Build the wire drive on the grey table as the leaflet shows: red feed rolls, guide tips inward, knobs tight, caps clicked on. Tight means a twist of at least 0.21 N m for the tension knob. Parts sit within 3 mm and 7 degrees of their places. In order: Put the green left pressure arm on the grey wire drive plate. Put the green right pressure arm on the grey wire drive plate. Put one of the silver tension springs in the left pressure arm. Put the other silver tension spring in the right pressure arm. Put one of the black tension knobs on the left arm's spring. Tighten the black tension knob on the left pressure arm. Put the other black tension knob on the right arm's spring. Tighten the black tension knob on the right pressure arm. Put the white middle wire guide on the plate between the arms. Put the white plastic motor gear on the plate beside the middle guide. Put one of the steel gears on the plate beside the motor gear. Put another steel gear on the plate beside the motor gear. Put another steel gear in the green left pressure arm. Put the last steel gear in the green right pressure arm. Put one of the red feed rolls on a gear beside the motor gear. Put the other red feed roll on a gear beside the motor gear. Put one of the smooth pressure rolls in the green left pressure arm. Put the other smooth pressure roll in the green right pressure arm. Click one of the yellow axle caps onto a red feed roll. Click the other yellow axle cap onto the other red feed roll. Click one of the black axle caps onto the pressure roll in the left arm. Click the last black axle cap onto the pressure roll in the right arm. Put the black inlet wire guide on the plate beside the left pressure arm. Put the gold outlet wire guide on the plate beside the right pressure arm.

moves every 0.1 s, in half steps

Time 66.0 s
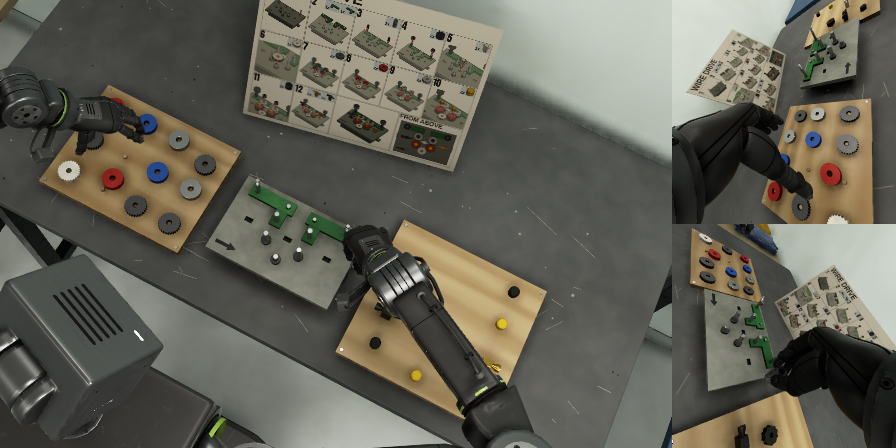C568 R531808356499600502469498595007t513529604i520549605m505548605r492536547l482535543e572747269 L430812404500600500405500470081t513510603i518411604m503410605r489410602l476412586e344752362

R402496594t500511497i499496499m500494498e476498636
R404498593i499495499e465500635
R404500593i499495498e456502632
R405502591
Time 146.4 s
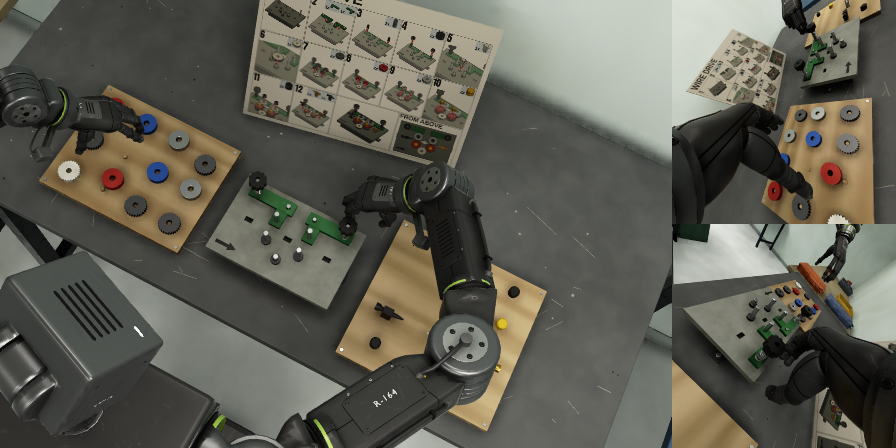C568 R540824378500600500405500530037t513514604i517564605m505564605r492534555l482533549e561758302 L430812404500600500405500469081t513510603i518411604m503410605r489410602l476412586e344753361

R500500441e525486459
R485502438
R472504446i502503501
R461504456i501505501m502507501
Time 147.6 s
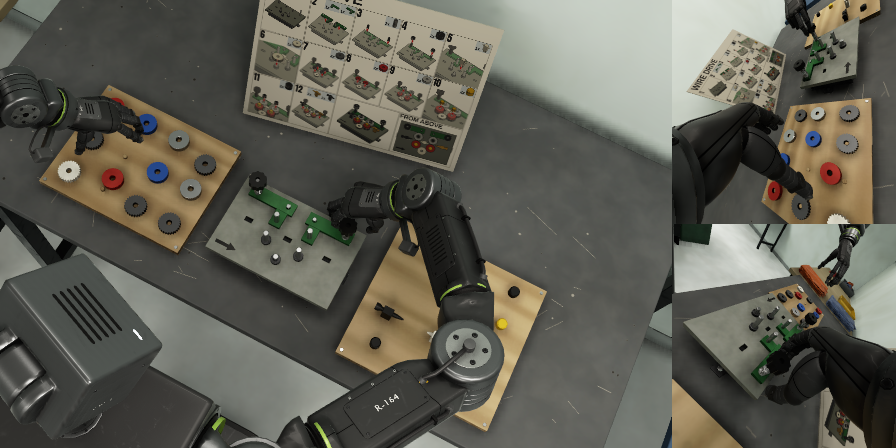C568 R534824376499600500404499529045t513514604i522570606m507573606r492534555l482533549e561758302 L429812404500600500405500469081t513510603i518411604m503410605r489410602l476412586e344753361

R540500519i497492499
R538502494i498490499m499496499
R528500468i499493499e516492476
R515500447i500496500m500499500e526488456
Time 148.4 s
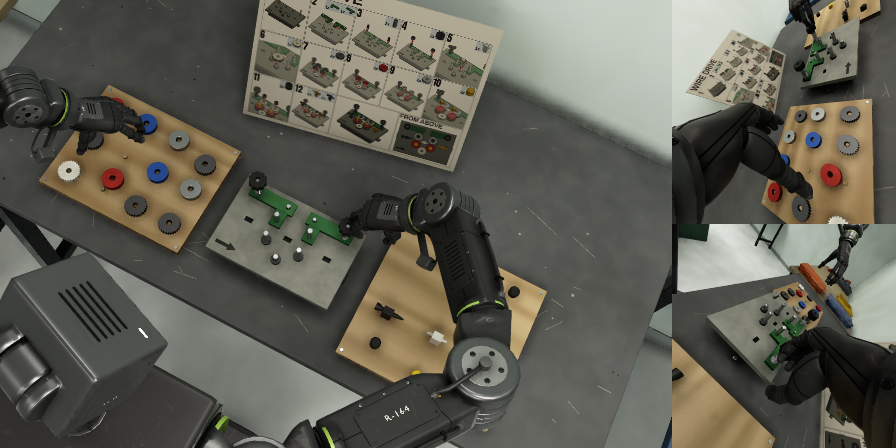C568 R541824371500600501405499531031t513514604i519560605m503555603r492534555l482533549e566756294 L430812404500600500405500470081t513510603i518411604m503410605r489410602l476412586e344753361

R450506474m502515504
R454504506m502518504
R468502533i500501500m502512502
R486500548m501500500
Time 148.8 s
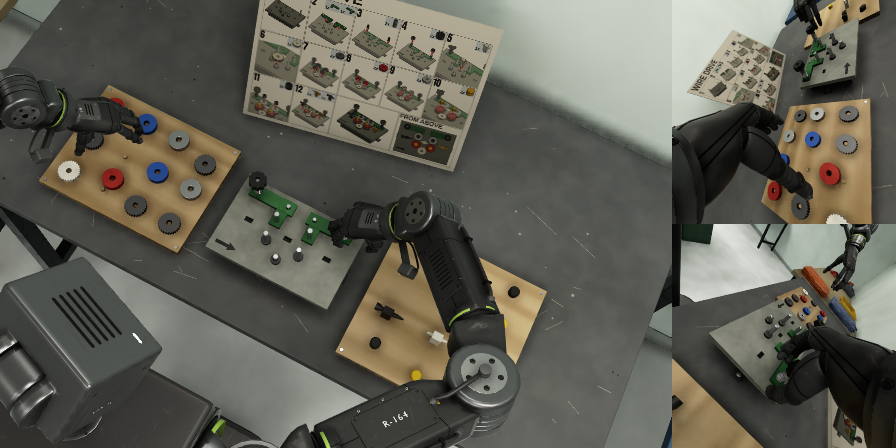C568 R534825367500600501405500530039t513514604i520564606m506568606r492534555l482533549e565756294 L429812403500600500405500469081t513510603i518411604m503410605r489410602l476412586e344753361

R502498554m499496499
R517498553m499494499
R530498547e469508549
R539498536m499495499
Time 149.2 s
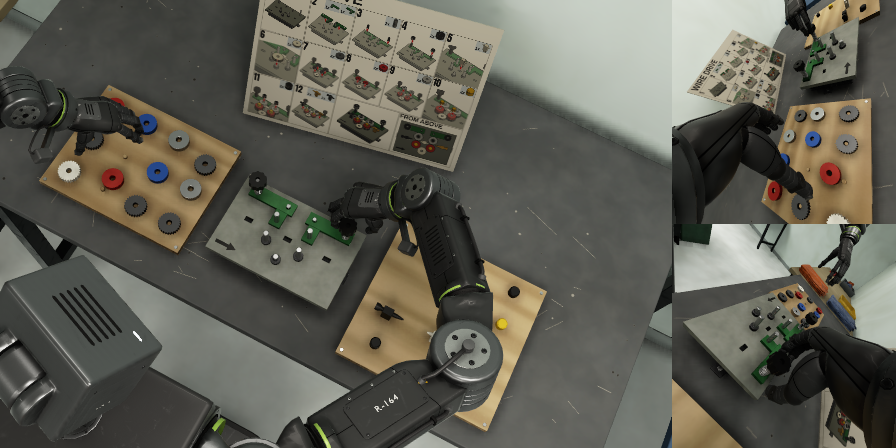C568 R534825377499600500404500529041t513514604i522570606m506565605r492534555l482533549e561758303 L429812403500600500405500469081t513510603i518411604m503410605r489410602l476412586e344753361

R529500524i498493499m500499499
R504500513i498492499m500501500
R477498499
R457496482i500499500
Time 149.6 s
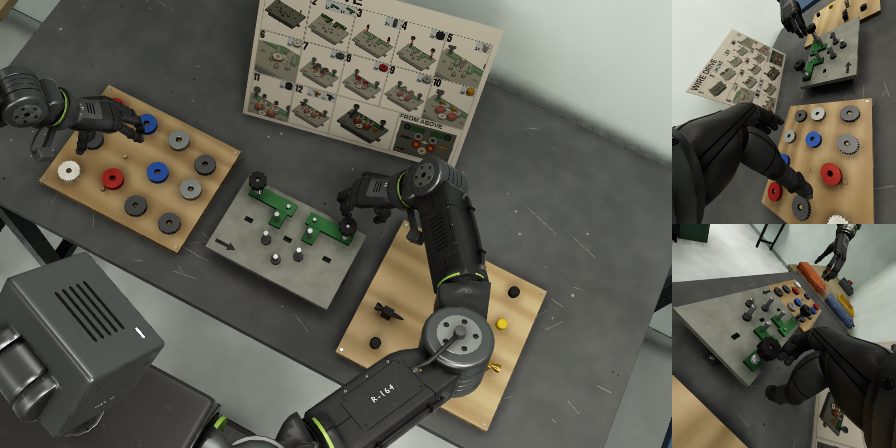C568 R537825380500600500404500529037t513514604i519563605m505564605r492534555l482533549e559759305 L430812404500600500405500470081t513510603i518411604m503410605r489410602l476412586e344752362

R455498470i501501500
R465498463
R481500466
Ri500501500
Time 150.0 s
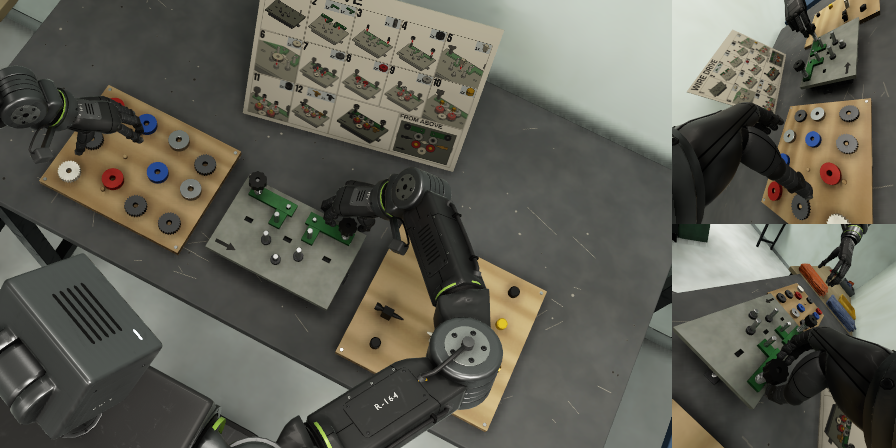C568 R530825376500600500404500530038t513514604i520564605m505565605r492534555l482533549e561758301 L429812404500600500405500470081t513510603i518411604m503410605r489410602l476412586e344752362

hold
hold
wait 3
R501498496
hold
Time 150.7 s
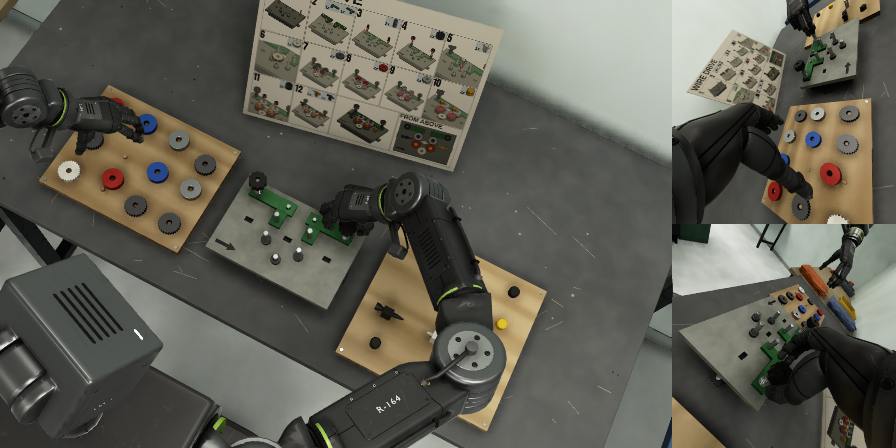C568 R530825374500600500404500530038t513514604i520564605m505565605r492534555l482533549e562758300 L430812404500600500405500470081t513510603i518411604m503410605r489410602l476412586e344752362

hold
R501498497
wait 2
Rt500505500i500495500m500495500l501499501
Rt500511500i500490500m500489500
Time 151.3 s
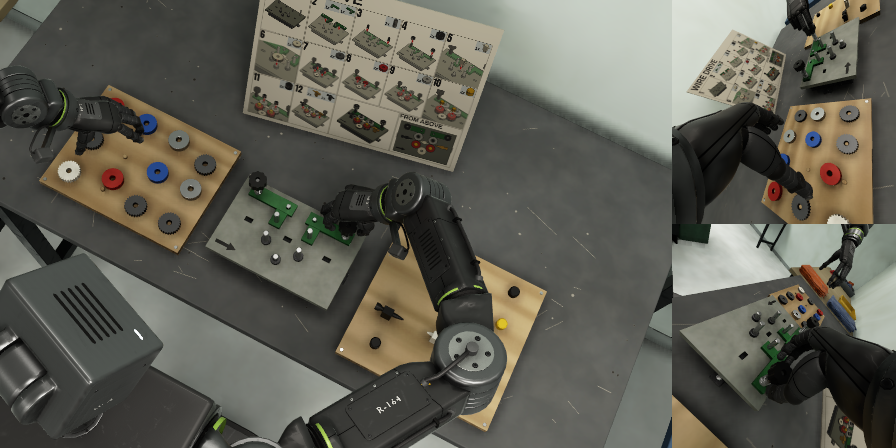C568 R530825374500600500404500530032t513517604i520562605m505562605r492534555l482533550e562758300 L430812404500600500405500470081t513510603i518411604m503410605r489410602l476412586e344752362

Rt500511500i500489500m500488500
Rt500506500i500492500
Rt501513496i499497499m500495497r500500499l500500499
Rt503529489i498491496m499488493r500500497l500500498
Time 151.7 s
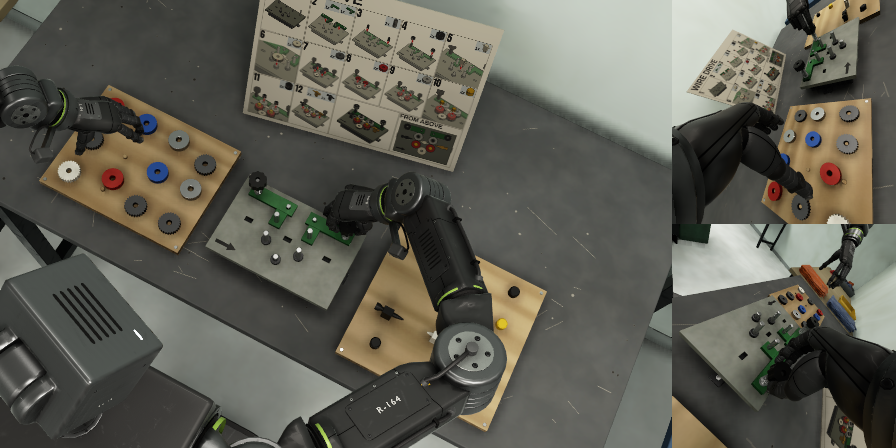C568 R530825374500600500404500530023t513520605i520555605m505557605r492534555l482533550e562758300 L430812404500600500405500470081t513510603i518411604m503410605r489410602l476412586e344752362

Rt503534485i498488495m499486492
Rt502528488i498490496m499488494l501500498
Rt503530487i498488496m500485494r500500498l501501498
Rt503533485i498486495m500483492r500500498
Rt504534483i498485494m500482491r500500498l500500498
Rr500500498l500500498
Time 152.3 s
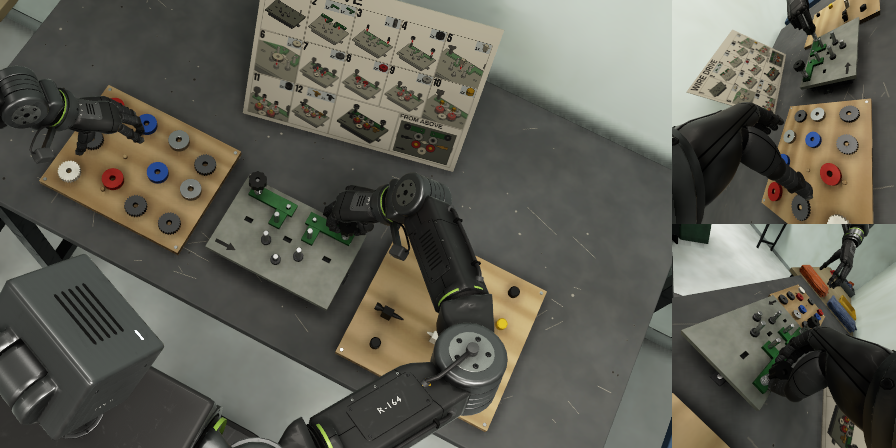C568 R531825374500600500404500529021t513522604i520555604m505557605r492534551l483533546e562758300 L430812404500600500405500470081t513510603i518411604m503410605r489410602l476412586e344752362

Rm499482492r500500498
Rt503534483r500501498l500500498
R498498501500502500500
R498498501500516500500e503490497
R498498501500530500500
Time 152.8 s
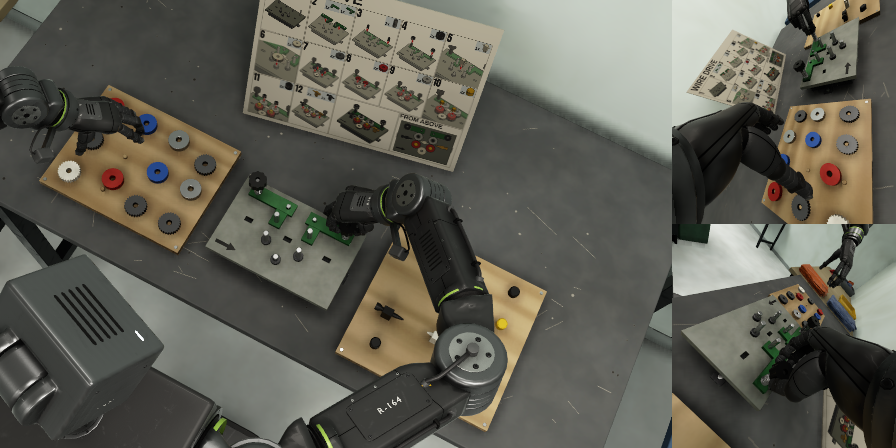C568 R531825374500600500405500531021t513523604i520555604m503557604r492535548l482533544e562757300 L430812404500600500405500470081t513510603i518411604m503410605r489410602l476412586e344752362

R498498501500542500500i498486495r500501499l500501499
R498498501501546502500
R498498501503548501500
R498498501502548499500
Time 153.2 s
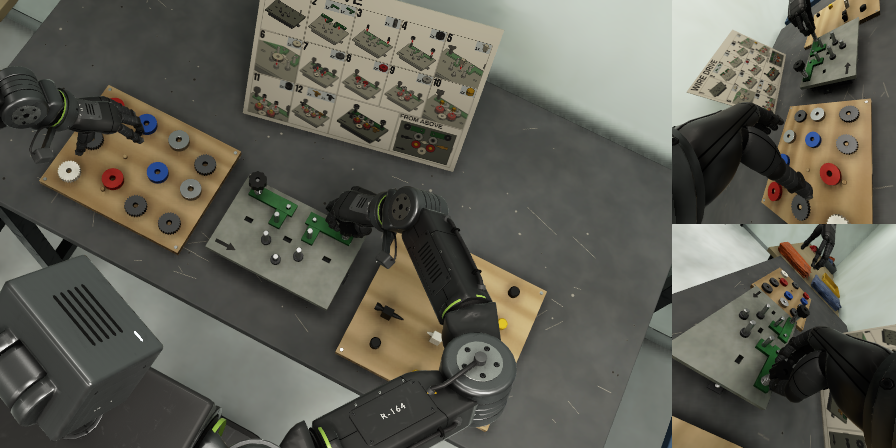C568 R531825374500600500415500553021t512523604i520555604m503557605r492536547l482534543e565755296 L430812404500600500405500470081t513510603i518411604m503410605r489410602l476412586e344752362

R498498501500550500500e510468484
R498498501500550500500
R499498503500550500500
R501498502500550500500
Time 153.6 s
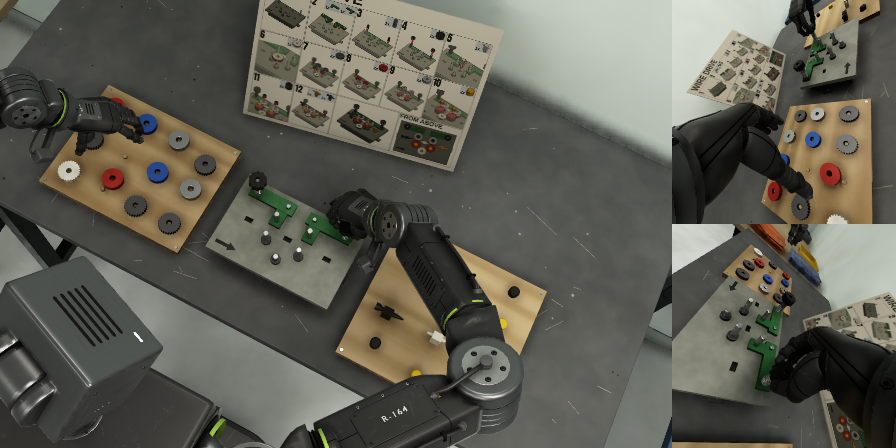C568 R530825374500600500430500572021t511523604i520554604m503558605r492536547l482534543e566749294 L430812404500600500405500470081t513510603i518411604m503410605r489410602l476412586e344753362

R501498502500550500500
R503498501500550500500e493458513
R503498501500548500500e495470506
R502498499500548500500e501498497
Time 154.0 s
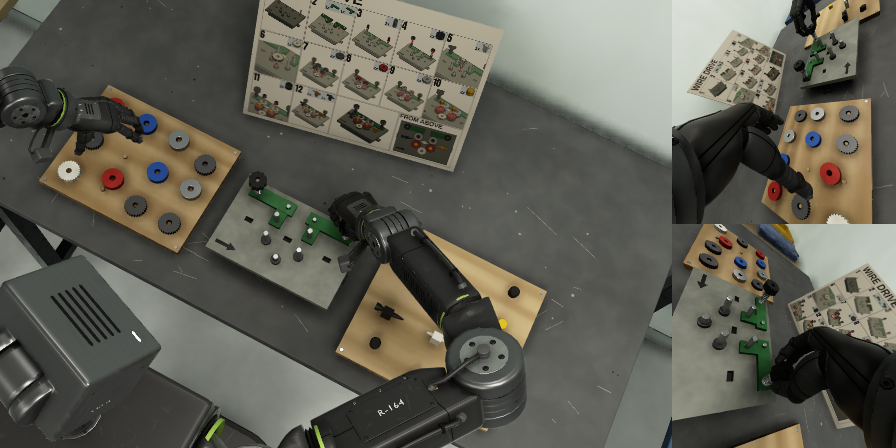C568 R530825374500600499455501589021t508523603i520554604m504558605r492536547l482534543e565743295 L429812404500600500405500470081t513510603i518411604m503410605r489410602l476412586e344752362

R503498501502548499500t510534483m500480491r499501499l500501500
R503498501502548499500
R503498501502540499500
R503496501502532499500t514534483
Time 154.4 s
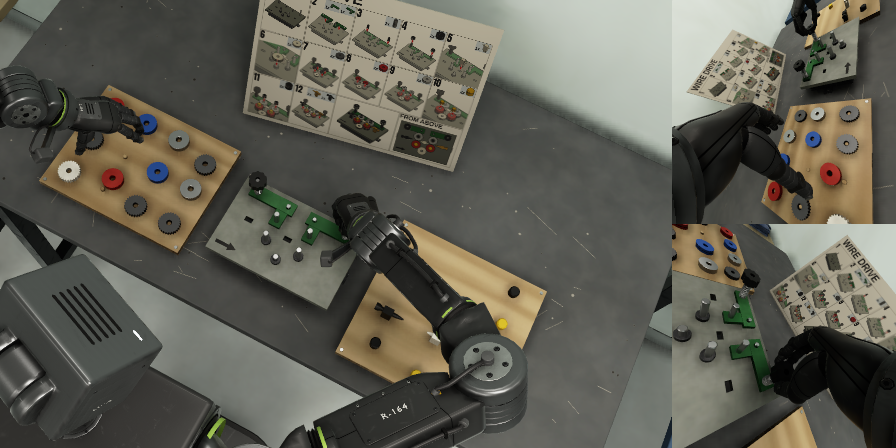C568 R530825374500600500479500598020t506523603i521553604m504558605r491536547l482535543e566746293 L430812404500600500405500470081t513510603i518411604m503410605r489410602l476412586e344752362

R504498501502524499500
R504498501500520500500
R501500497500500500500
Rt515534483i496487495
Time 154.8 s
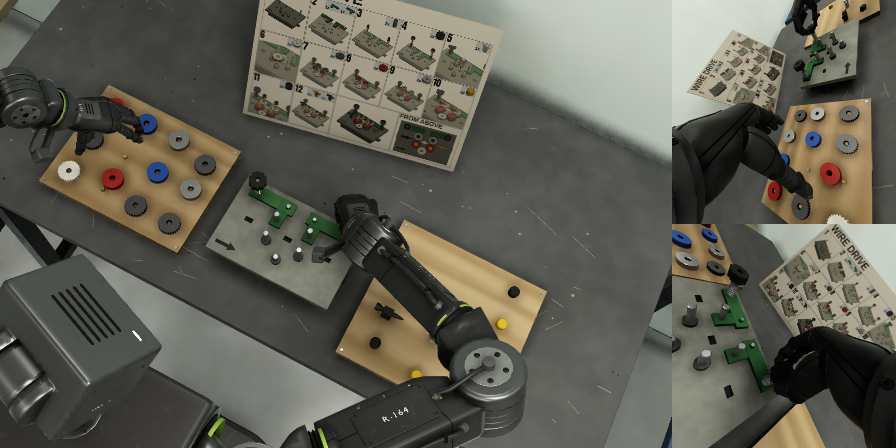C568 R530825374500600500489500599020t506523603i521553604m504558605r491536547l481535543e567748293 L429812404500600500405500470081t513510603i518411604m503410605r489410602l476412586e344752362

hold
hold
Rt516535483
Rt516534484
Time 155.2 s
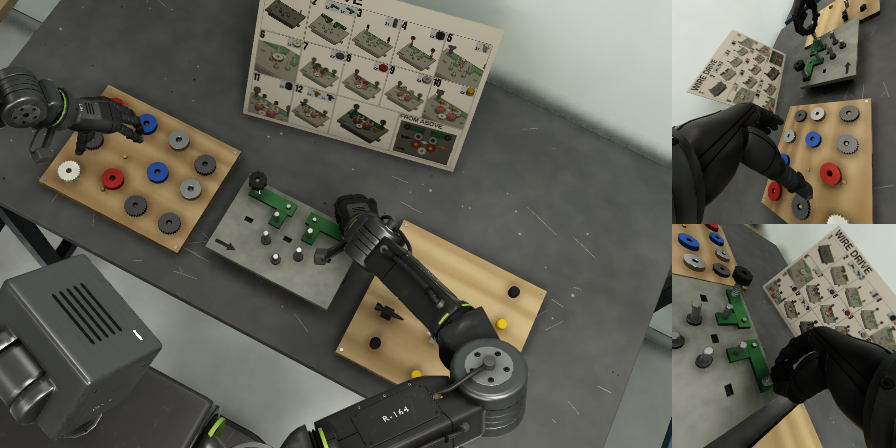C568 R530825374500600500485500599020t507523603i519554604m503558605r491536547l481535543e567747293 L430812404500600500405500470081t513510603i518411604m503410605r489410602l476412586e344752362

Rt508517495i499493498m501490497
Rt499500500i500499500m500500501
Rt499499500i500501500m500501500
R501500497t500499500i499502500m499501500
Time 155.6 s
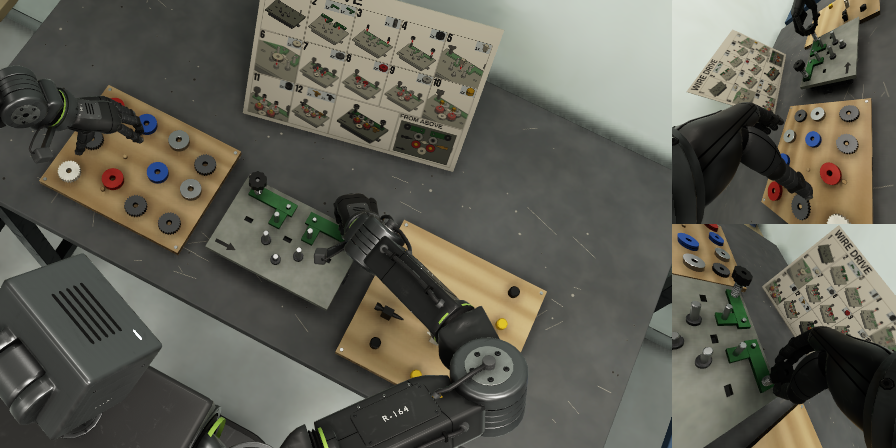C568 R530825374500600500485500599024t505521603i520555604m503560606r491536547l481535543e567747293 L429812404500600500405500470081t513510603i518411604m503410605r489410602l476412586e344752362

Rt501499500i499502500m500502500
Rt501498500i500503500m500503500
Rt504491500i500509500m501507499r500500501l500500501
Rt505493501i500510501m501504500r500498505l501498505
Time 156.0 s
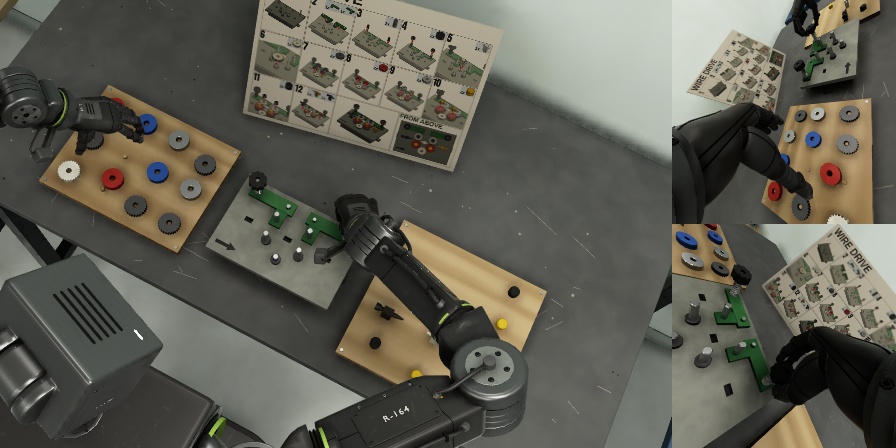C568 R530825374500600500486500599032t507517603i520560604m503564605r491536547l481535543e567747293 L430812404500600500405500470081t513510603i518411604m503410605r489410602l476412586e344752362

Rt505496501i500506501m501501500r500499504l500499503
Ri500500501m501499500r500498505l501499505
Rt502501500i500498500r500499504
Rt501501500r500499503l501499502
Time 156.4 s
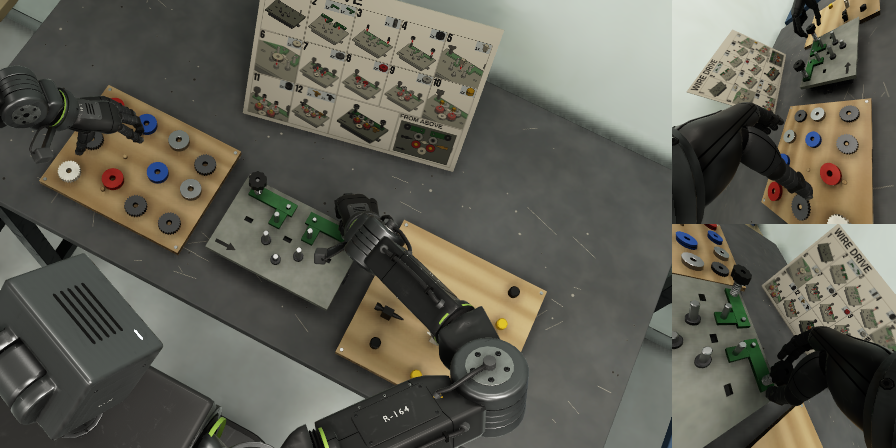C568 R530825374500600500486500599039t512513604i520565606m505565605r491534553l482533548e567747293 L430812404500600500405500470081t513510603i518411604m503410605r489410602l476412586e344752362

Rr500500502l500500501
Rl500500501
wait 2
R499484498
R499472498
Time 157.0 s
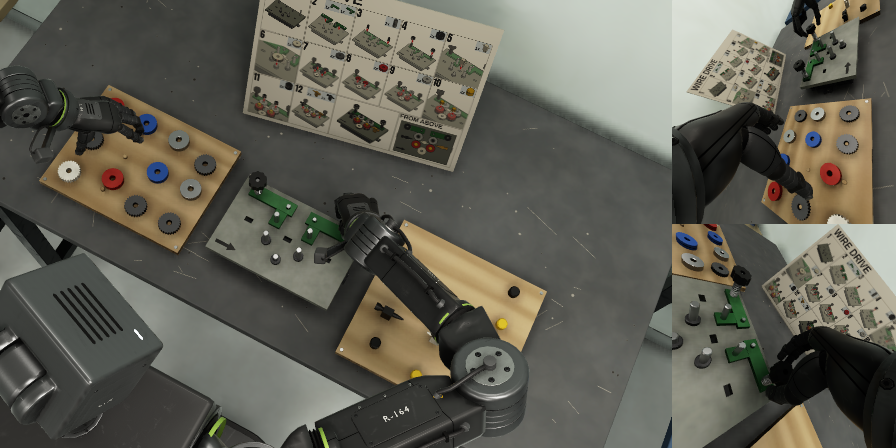C568 R530824374500600500486500599038t512514604i520564605m505565605r491534555l482533550e567747293 L430812404500600500405500470081t513510603i518411604m503410605r489410602l476412586e344752362

R499464498
R499468496
R499476496
hold
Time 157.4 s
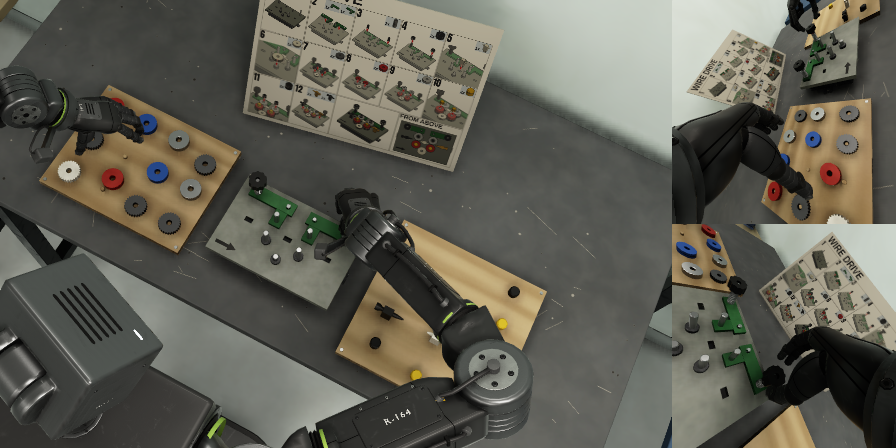C568 R530819374500600500486500599038t512514604i520564605m505565605r491534555l482533550e567744291 L430812404500600500405500470081t513510603i518411604m503410605r489410602l476412586e344752362

hold
R501498497
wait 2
Rt500499500i500502500m500499500
Rt501494501i499508501m500492497
Rt500486501i496516501m499477482
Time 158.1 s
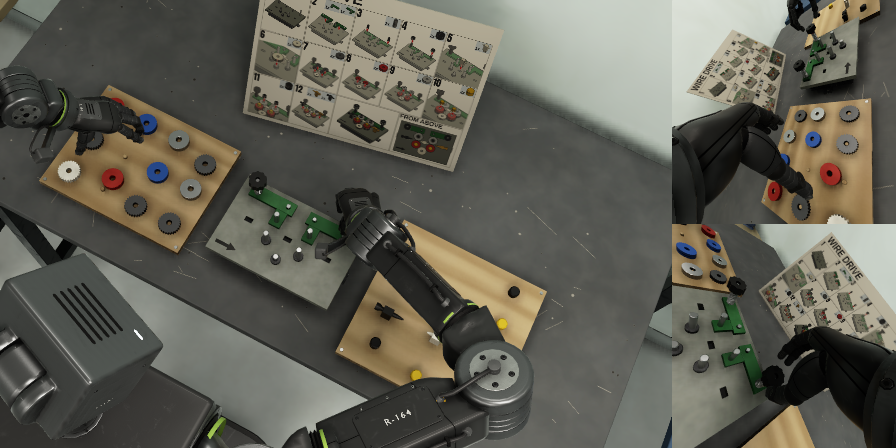C568 R530819374500600500486500599040t512512605i520567606m505562604r491534555l482533550e567744291 L430812404500600500405500470081t513510603i518411604m503410605r489410602l476412586e344752362

Rt500480500i495520499m500476469
Rt500482498i494515497m501484466
Rm501495480
Rm500498492
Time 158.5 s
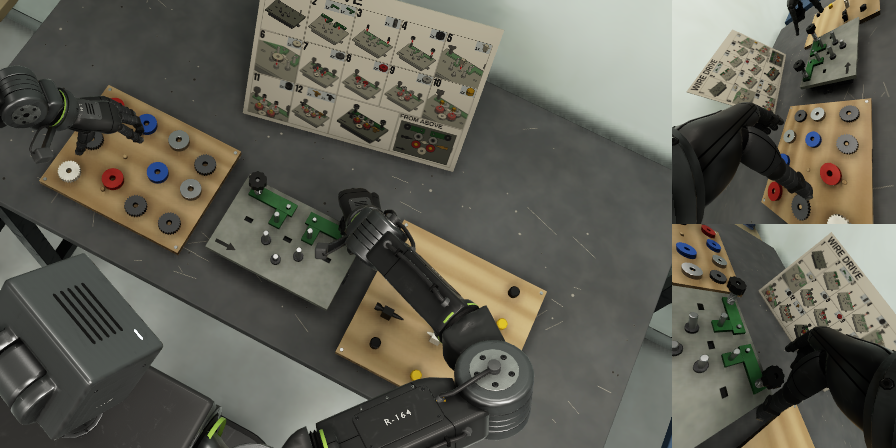C568 R530819374500600500486500599058t512491604i513586605m505538567r491534555l482533550e567744291 L430812404500600500405500470081t513510603i518411604m503410605r489410602l476412586e344752362

Ri500503499m500499495
hold
R506496492502504499500t500505501i500494500
R517492480502512499500t500510501i500488501
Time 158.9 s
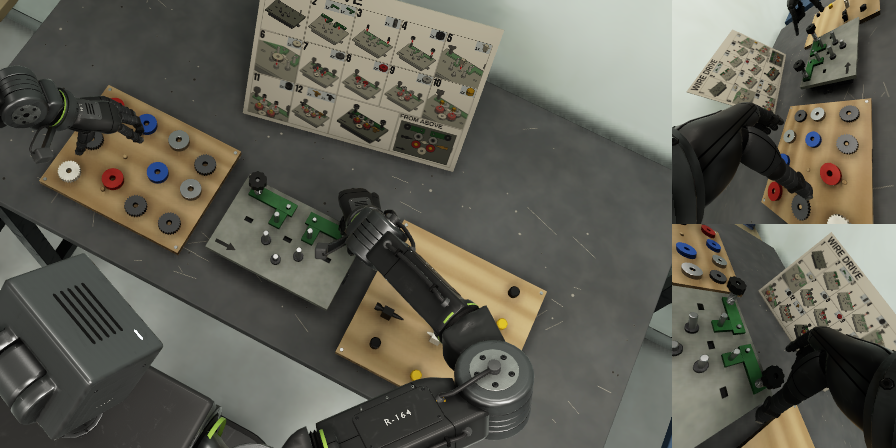C568 R530819374500600500486500599059t512490603i513587605m505537563r491534555l482533550e567744291 L430812404500600500405500470081t513510603i518411604m503410605r489410602l476412586e344752362

R535490459503520501500t500513501i500488500
R556490438504526501500t500512500i500489500e521502428
R573490420504528501500t500511500i500488500
R584492408504528499500t500512500i500488500
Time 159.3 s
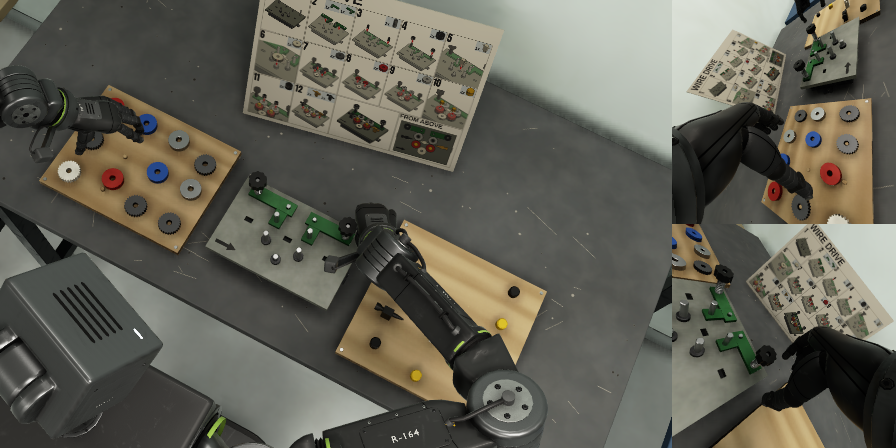C568 R538817366500600502499498600033t513506605i513568605m505537562r491534555l482533550e571744280 L430812404500600500405500470081t513510603i518411604m503410605r489410602l476412586e344752362

R589496403502526499500t500511500i500489500
R590500400502526499500t500509500i500495500
R588504401502526499500t500500499i500496499
R587510403504528499500t501514497i502483495m500500498r500500499l500500499
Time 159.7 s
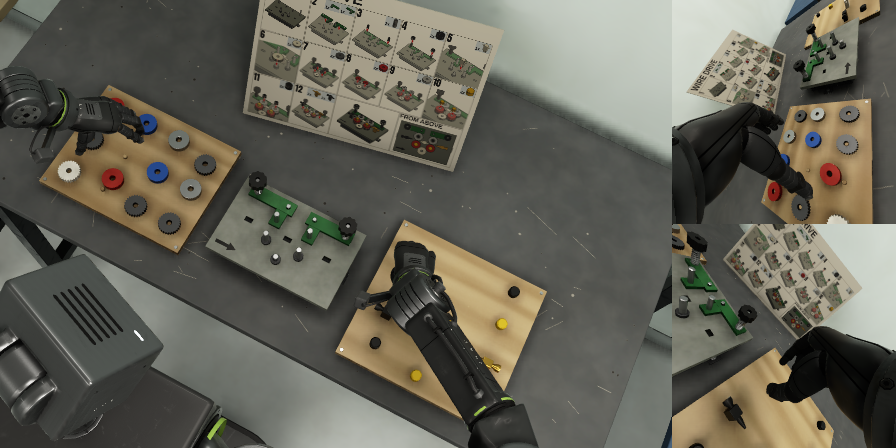C568 R553817350500600504514496599018t513517604i513559605m505536562r491534555l482533550e572746259 L430812404500600500405500470081t513510603i518411604m503410605r489410602l476412586e344752362

R582518409504528499500t500503500i500499500m501500500r500500501l501500500
R575528418504528499500t500502501m500500501r500500501
R564538430502526499500t501509498i501494499m500500499r500500499l500500499
R550546444501526497500t500499500i499503500m500500501r501500500l500500501
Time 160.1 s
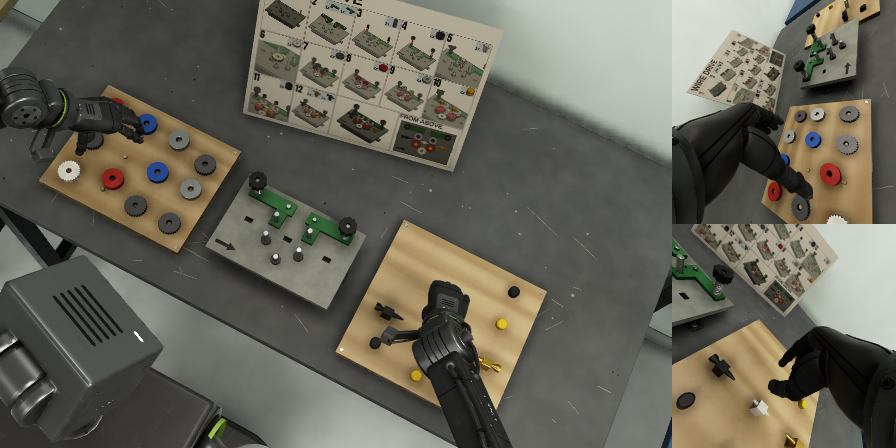C568 R566821337502600506530493595008t513524604i514554605m505536562r491534555l482533550e570749243 L430812403500600500405500470081t513510603i518411604m503410605r489410602l476412586e344752362

R534550460501526497500i499504501m500500501l500500501
R519550475503528497500m500500501r500500501
R510544486503522497500
R504534492502514499500
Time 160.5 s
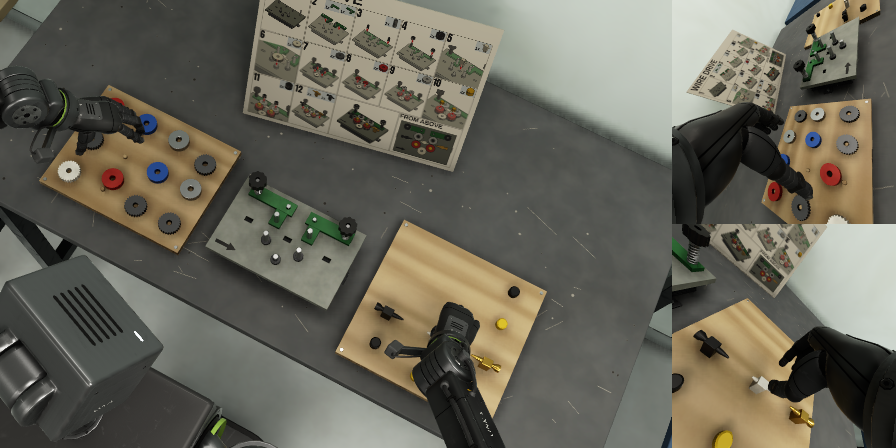C568 R570829331504600507543492590013t513521604i513557606m505536563r492534556l482533551e569751242 L430812404500600500405500470081t513510603i518411604m503410605r489410602l476412586e344752362

R501524496
R499516498500502500500
hold
R499504498
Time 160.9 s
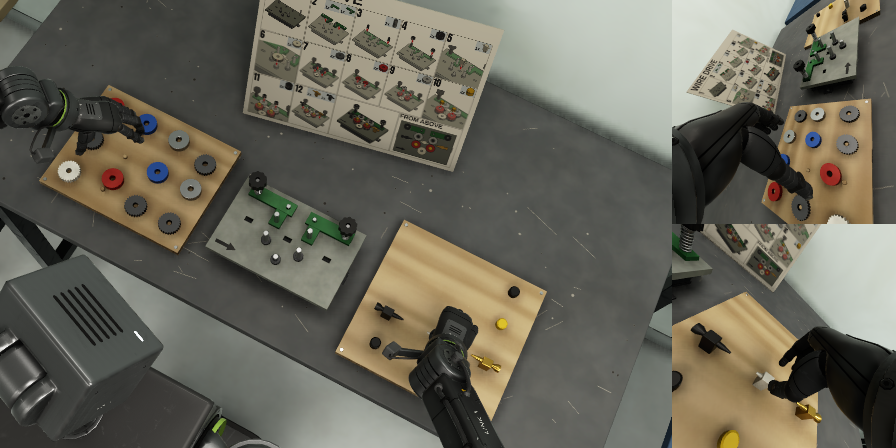C568 R571833331504600508546492589013t513521604i513557606m505536563r492534556l482533551e570752243 L430812404500600500405500470081t513510603i518411604m503410605r489410602l476412586e344752362

hold
hold
hold
R500510500
R501522502
